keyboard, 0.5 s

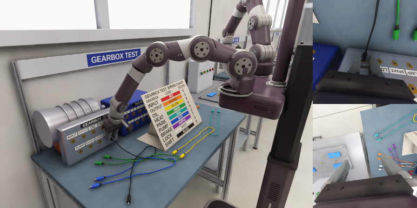R 481 253 1389, 0 100 0, -63 0 -78, 94. L -233 509 856, -31 91 27, -66 0 -75, 25. Base. Camera 1431, 0 36 93, 100 0 0

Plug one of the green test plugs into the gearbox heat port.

L> d16 r37 s22 q3
